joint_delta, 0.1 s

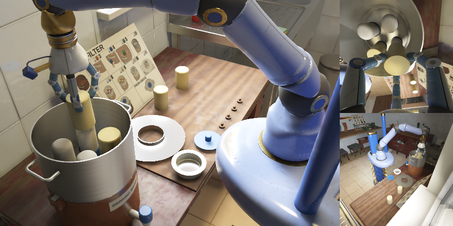R joints -65 39 -41 68 24 82 60, 462 356 340, -1 -2 -100, 84 -55 1, 52, tips 0 -34 146, 30 17 147, -29 17 146. Torso joints 585. Base. Camera -148 672 805, 54 -57 -62, -73 -68 -1

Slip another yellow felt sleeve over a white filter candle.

R499501501504501495500485t500510497i487492496m510495497 B500500500
